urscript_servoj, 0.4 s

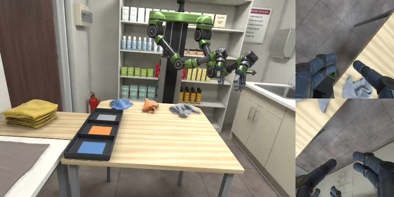R joints -55 43 75 -51 -100 -98, 544 258 241, 29 11 -95, -76 63 -16, 30, tips 0 -24 146, 12 23 146, -12 23 147. L joints 19 34 91 49 -96 121, 686 315 242, 23 -12 -97, 53 -82 23, 30, tips 0 24 145, 12 -23 147, -12 -23 147. Torso joints 646. Base. Camera 1783 -359 534, -94 7 -34, 4 100 8
servoj([-0.9675, 0.7456, 1.3085, -0.8898, -1.7373, -1.7044]) # right
rq_move(194) # right
set_thumb([0.000, -0.024, 0.146]) # right
set_index([0.012, 0.023, 0.146]) # right
set_middle([-0.012, 0.023, 0.147]) # right
servoj([0.3316, 0.5960, 1.5873, 0.8566, -1.6765, 2.1088]) # left
rq_move(194) # left
set_thumb([0.000, 0.024, 0.145]) # left
set_index([0.012, -0.023, 0.147]) # left
set_middle([-0.012, -0.023, 0.147]) # left
set_torso([0.646])
set_base([0.000, 0.000, 0.0000])

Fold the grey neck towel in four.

servoj([-0.9492, 0.6473, 1.4342, -0.8875, -1.7904, -1.7531]) # right
rq_move(211) # right
set_thumb([0.000, -0.020, 0.145]) # right
set_index([0.012, 0.021, 0.146]) # right
set_middle([-0.012, 0.020, 0.146]) # right
servoj([0.2798, 0.5285, 1.6447, 0.8275, -1.6849, 2.1012]) # left
rq_move(212) # left
set_thumb([0.000, 0.020, 0.145]) # left
set_index([0.012, -0.019, 0.146]) # left
set_middle([-0.012, -0.019, 0.146]) # left
set_base([0.000, 0.000, -0.0001])
